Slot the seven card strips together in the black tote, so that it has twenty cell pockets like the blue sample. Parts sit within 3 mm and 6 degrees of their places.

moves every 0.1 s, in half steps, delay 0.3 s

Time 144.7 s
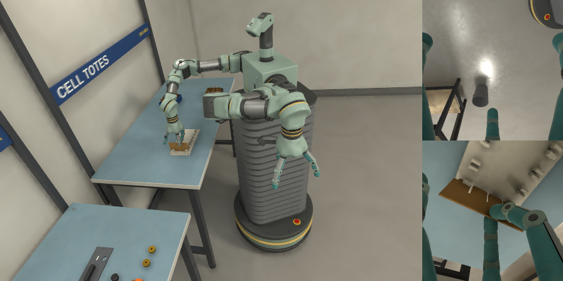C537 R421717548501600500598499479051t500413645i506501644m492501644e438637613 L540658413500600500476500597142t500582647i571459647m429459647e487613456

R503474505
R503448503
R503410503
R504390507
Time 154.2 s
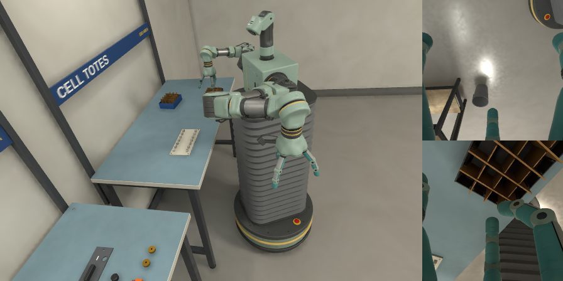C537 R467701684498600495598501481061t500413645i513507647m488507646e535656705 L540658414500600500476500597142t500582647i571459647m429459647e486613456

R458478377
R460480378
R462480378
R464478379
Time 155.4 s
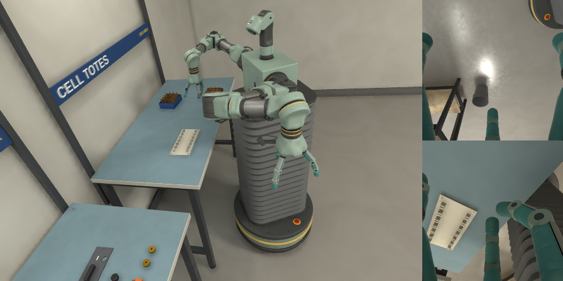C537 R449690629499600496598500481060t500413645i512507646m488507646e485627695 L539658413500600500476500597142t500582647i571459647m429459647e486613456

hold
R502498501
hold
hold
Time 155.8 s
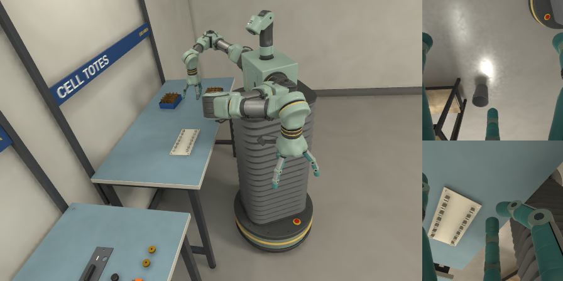C537 R447689625499600495598500481060t500413645i512507646m488507646e480624691 L540658414500600500476500597142t500582647i571459647m429459647e486613456

hold
hold
hold
hold
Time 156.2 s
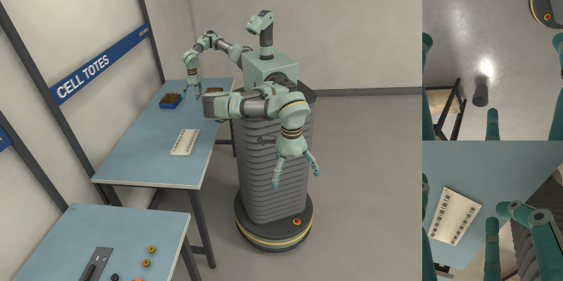C537 R447689625499600495598500481060t500413645i512507646m488507646e480624691 L539658413500600500476500597142t500582647i571459647m429459647e486613456

hold
hold
hold
hold
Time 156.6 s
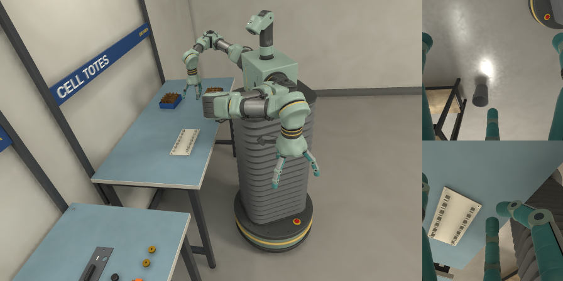C537 R447689625499600495598500481060t500413645i512507646m488507646e480624691 L539658413500600500476500597142t500582647i571459647m429459647e486613456

done
